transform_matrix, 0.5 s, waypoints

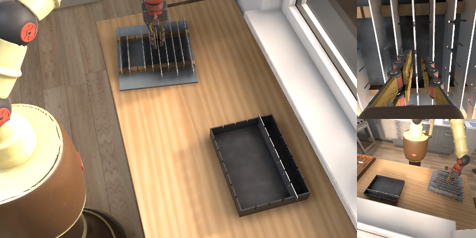R 623 406 71, 0 0 -100, 97 -26 0, 16. Base. Camera 274 -799 1284, 19 55 -81, 93 -37 -3
matrix: 0.257 0.966 -0.001 0.623 0.966 -0.257 -0.003 0.406 -0.003 0.000 -1.000 0.071; gripper: 0.016
base: 0.000 0.000 0.000

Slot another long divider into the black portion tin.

matrix: 0.257 0.966 -0.001 0.622 0.966 -0.257 -0.004 0.406 -0.004 0.000 -1.000 0.066; gripper: 0.000
